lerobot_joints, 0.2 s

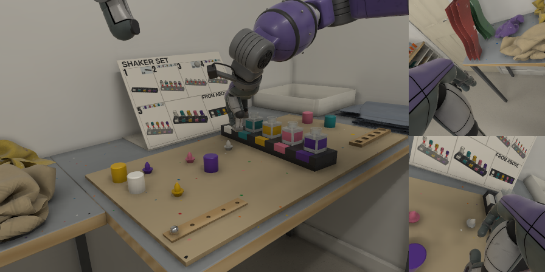R joints 119 45 -111 109 -125 93 -53, 516 -239 95, 1 0 -100, 53 -85 1, 12, tips 18 28 106, 17 66 108, 6 44 74, -10 40 66. L joints 105 77 -46 126 73 -103 60, 431 329 331, 0 1 -100, -94 -34 0, 96, tips 15 12 123, 21 -106 124, 4 -106 125, -13 -107 122. Torso joints 435. Base. Camera 247 464 318, 43 -85 -30, -90 -44 -5
{"right_j1.pos": 119.0, "right_j2.pos": 44.6, "right_j3.pos": -111.0, "right_j4.pos": 109.4, "right_j5.pos": -124.8, "right_j6.pos": 93.4, "right_j7.pos": -53.0, "right_grip.pos": 13, "right_thumb_x.pos": 17.8, "right_thumb_y.pos": 27.7, "right_thumb_z.pos": 106.0, "right_index_x.pos": 17.3, "right_index_y.pos": 66.4, "right_index_z.pos": 107.8, "right_middle_x.pos": 5.8, "right_middle_y.pos": 43.9, "right_middle_z.pos": 73.8, "right_ring_x.pos": -9.9, "right_ring_y.pos": 40.4, "right_ring_z.pos": 66.1, "left_j1.pos": 104.8, "left_j2.pos": 76.8, "left_j3.pos": -45.6, "left_j4.pos": 126.5, "left_j5.pos": 73.1, "left_j6.pos": -103.2, "left_j7.pos": 59.8, "left_grip.pos": 100, "left_thumb_x.pos": 15.0, "left_thumb_y.pos": 12.0, "left_thumb_z.pos": 123.1, "left_index_x.pos": 21.1, "left_index_y.pos": -105.7, "left_index_z.pos": 124.2, "left_middle_x.pos": 4.0, "left_middle_y.pos": -106.2, "left_middle_z.pos": 125.3, "left_ring_x.pos": -12.5, "left_ring_y.pos": -106.9, "left_ring_z.pos": 121.5, "t1.pos": 434.5, "forward.pos": 0.0, "left.pos": 0.0, "turn_left.pos": 0.0}

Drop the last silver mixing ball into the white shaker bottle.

{"right_j1.pos": 117.0, "right_j2.pos": 36.3, "right_j3.pos": -110.7, "right_j4.pos": 107.7, "right_j5.pos": -123.8, "right_j6.pos": 94.7, "right_j7.pos": -48.9, "right_grip.pos": 14, "right_thumb_x.pos": 17.3, "right_thumb_y.pos": 25.6, "right_thumb_z.pos": 106.0, "right_index_x.pos": 17.2, "right_index_y.pos": 68.3, "right_index_z.pos": 107.8, "right_middle_x.pos": 5.7, "right_middle_y.pos": 44.0, "right_middle_z.pos": 74.0, "right_ring_x.pos": -9.9, "right_ring_y.pos": 40.4, "right_ring_z.pos": 66.2, "left_j1.pos": 104.4, "left_j2.pos": 77.0, "left_j3.pos": -45.8, "left_j4.pos": 126.6, "left_j5.pos": 73.0, "left_j6.pos": -102.7, "left_j7.pos": 59.8, "left_grip.pos": 100, "left_thumb_x.pos": 15.0, "left_thumb_y.pos": 12.0, "left_thumb_z.pos": 123.1, "left_index_x.pos": 21.1, "left_index_y.pos": -105.7, "left_index_z.pos": 124.2, "left_middle_x.pos": 4.0, "left_middle_y.pos": -106.2, "left_middle_z.pos": 125.3, "left_ring_x.pos": -12.5, "left_ring_y.pos": -106.9, "left_ring_z.pos": 121.5, "t1.pos": 436.1, "forward.pos": -0.1, "left.pos": 0.3, "turn_left.pos": 0.0}
